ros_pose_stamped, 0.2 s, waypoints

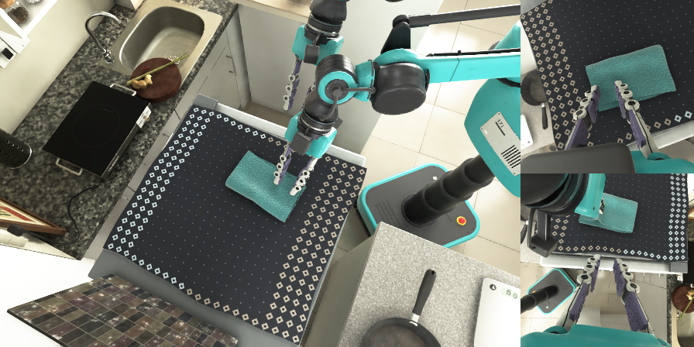R 704 -199 1417, 40 30 -87, 61 -79 0, 26. L 782 -58 1357, 43 26 -87, 55 -84 1, 30. Camera 888 166 2041, -7 -36 -93, -94 35 -6
right_pose: {position: {x: 0.7040, y: -0.1987, z: 1.4170}, orientation: {x: -0.914, y: -0.311, z: -0.245, w: 0.083}}
right_gripper: {position: 0.0262}
left_pose: {position: {x: 0.7817, y: -0.0580, z: 1.3566}, orientation: {x: -0.926, y: -0.276, z: -0.250, w: 0.067}}
left_gripper: {position: 0.0300}

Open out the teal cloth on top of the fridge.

right_pose: {position: {x: 0.7038, y: -0.1986, z: 1.4171}, orientation: {x: -0.915, y: -0.311, z: -0.245, w: 0.084}}
left_pose: {position: {x: 0.7810, y: -0.0588, z: 1.3398}, orientation: {x: -0.924, y: -0.279, z: -0.253, w: 0.059}}
